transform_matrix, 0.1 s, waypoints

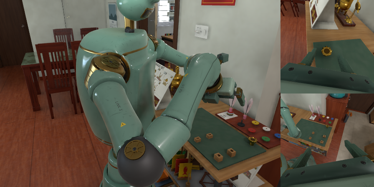R 409 -107 416, 38 61 -69, 92 -35 20, 110. L 216 356 77, -25 78 -58, 95 31 0, 68. Base. Camera 327 -772 720, -27 87 -41, 96 29 -1
right matrix: 0.122 0.916 0.383 0.409 0.706 -0.351 0.615 -0.107 0.698 0.195 -0.689 0.416; gripper: 0.110
left matrix: -0.183 0.950 -0.254 0.216 0.549 0.313 0.775 0.356 0.816 0.003 -0.578 0.077; gripper: 0.068
base: 0.000 0.000 0.000

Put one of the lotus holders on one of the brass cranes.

right matrix: 0.121 0.915 0.384 0.409 0.706 -0.352 0.615 -0.107 0.698 0.197 -0.688 0.415
left matrix: -0.181 0.949 -0.259 0.212 0.536 0.316 0.783 0.370 0.824 0.003 -0.566 0.062
